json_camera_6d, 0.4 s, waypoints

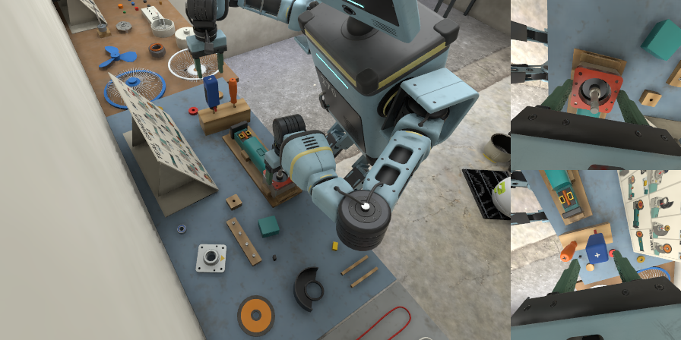R -149 -326 985, -2 59 80, -91 33 -27, 62. L 83 15 955, -3 59 81, -85 41 -33, 82. Base. Camera 861, 3 -59 -81
{"right": {"position": [-0.149, -0.326, 0.985], "rotation": [0.422, 0.735, -0.530, -0.906, 0.329, -0.266], "gripper": 0.062}, "left": {"position": [0.083, 0.015, 0.955], "rotation": [0.524, 0.696, -0.491, -0.851, 0.411, -0.327], "gripper": 0.082}, "base": [0.000, 0.000, 0.000]}

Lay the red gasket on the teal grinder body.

{"right": {"position": [-0.149, -0.326, 0.984], "rotation": [0.422, 0.735, -0.530, -0.906, 0.329, -0.266], "gripper": 0.062}, "left": {"position": [0.082, 0.018, 0.959], "rotation": [0.524, 0.696, -0.491, -0.851, 0.411, -0.327], "gripper": 0.079}, "base": [0.000, 0.000, 0.000]}
